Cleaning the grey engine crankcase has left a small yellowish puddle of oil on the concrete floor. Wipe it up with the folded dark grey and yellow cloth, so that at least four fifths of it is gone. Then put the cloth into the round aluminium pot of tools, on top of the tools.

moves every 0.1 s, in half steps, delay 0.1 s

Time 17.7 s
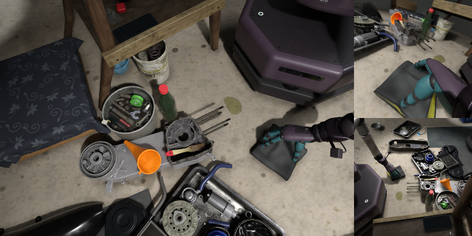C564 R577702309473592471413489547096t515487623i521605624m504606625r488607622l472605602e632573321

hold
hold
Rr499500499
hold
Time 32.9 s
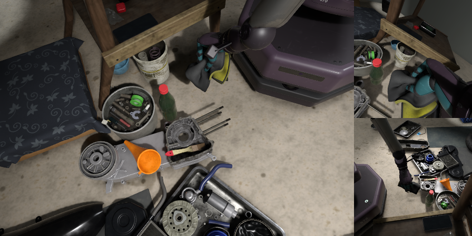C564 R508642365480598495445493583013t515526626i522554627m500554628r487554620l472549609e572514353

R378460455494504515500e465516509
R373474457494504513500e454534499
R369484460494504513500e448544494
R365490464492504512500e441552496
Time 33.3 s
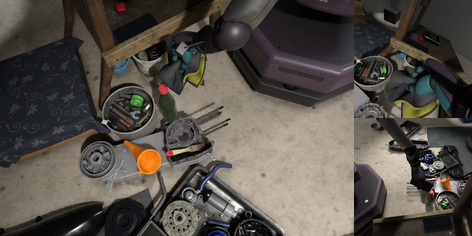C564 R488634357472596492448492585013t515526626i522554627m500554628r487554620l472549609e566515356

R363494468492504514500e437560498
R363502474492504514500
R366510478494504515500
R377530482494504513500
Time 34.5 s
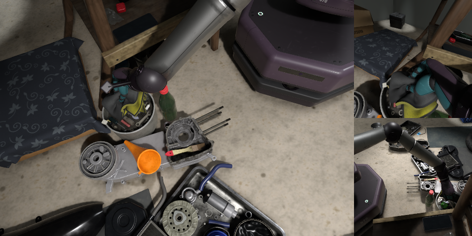C564 R439657348460591487453492588013t515526626i522554627m500555628r487554620l472549609e538557356

R496560500
R498548499
R499538502
R499522502
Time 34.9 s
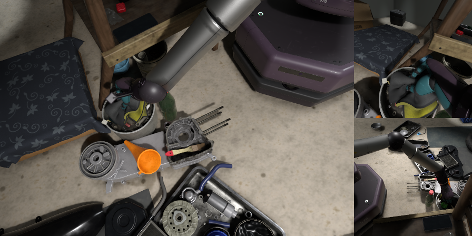C564 R438669347460591487453492588013t515526626i522554627m500555628r487554620l472549609e536570357

hold
R502502501
hold
hold
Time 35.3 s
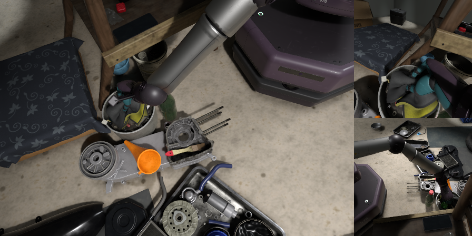C564 R438672348460591487453492588013t515526626i522554627m500555628r487554620l472549609e536571357

hold
R500496500
hold
hold
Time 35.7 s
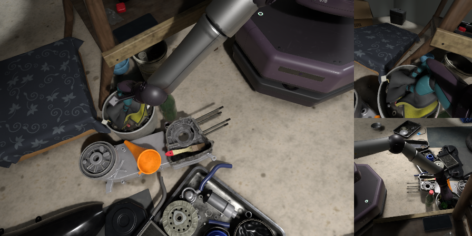C564 R438672348460591487453492588013t515526626i522554627m500555628r487554620l472549609e536571357

R500498500t505543482i497478490m504486493r501500500l500501500
R500500500t502528491i498490495m503494495r500504501l499506500
Rt501510497i499506499m502504497r500508501l499514501
Rt500503498i499510499m503508497l500514500
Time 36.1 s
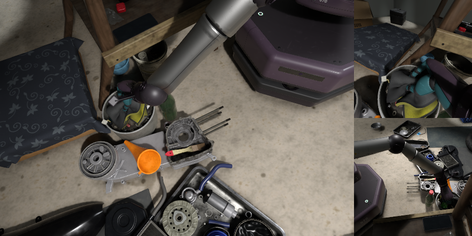C564 R438672347460591487453492588014t515527626i522556627m501556628r488555621l472551609e536571357

Ri500508498m503506497r500506500l501508500
Ri500503498m502503498r500506500l501506499
Rt500505498i500500498r500505500
Rl500502500
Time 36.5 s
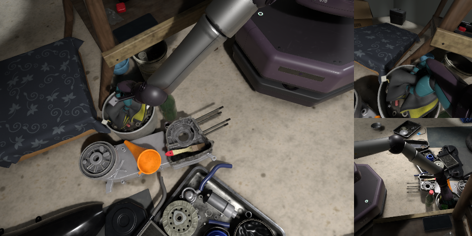C564 R438672348460591487453492588026t515526625i521568625m504567625r488566621l472566609e536571357

Rt500490499i499512499m501513499r500514500l500513500
R500496500t500486499i499515499m501516498r500512500l500514500
Rt500487499i499514499m501515498
Rt500494500i500502501m499503500
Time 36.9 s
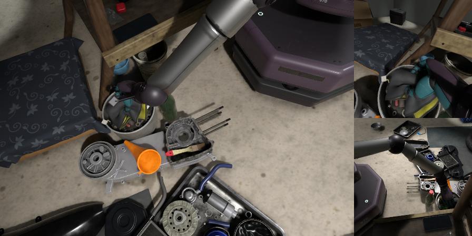C564 R438672348460591487453491588044t515519624i520578624m505578624r487577621l472578609e536571357

R502488501t500498501i501499502m499499502r500502500l500503500
R503472499m499497502
R505446498t500496501i500503500m500503501r500506500l501503500
R509418495
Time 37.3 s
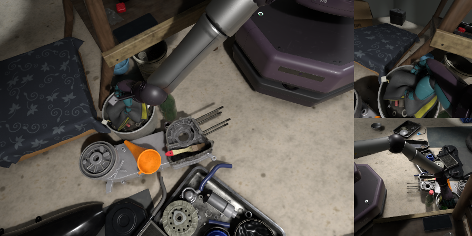C564 R438669347460591487453491588054t515512624i521581626m504581625r487581621l472583609e536568356

R517396492t500496500i500504500m500504500r500505500l500502501
R527386488r500502500e531394490
R538388484t500499500l500502500e539396487
R546396481l500502499
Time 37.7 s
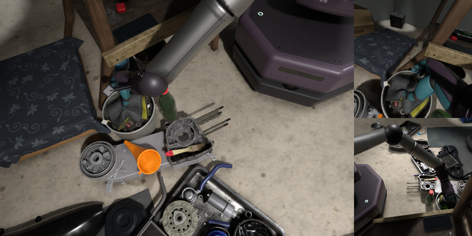C564 R440655346460591487453492588063t515508624i521586626m504586625r487586621l473586610e539556356

R543414482
R534436487
R522460490l500501500
hold
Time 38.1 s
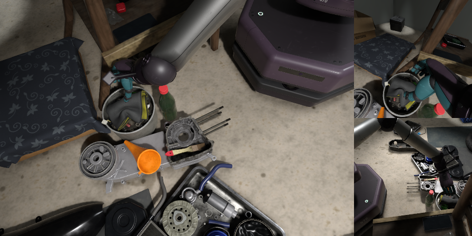C564 R448639343460591487453491588063t515507624i521586626m504586625r487586621l473588609e546539354

hold
hold
hold
hold
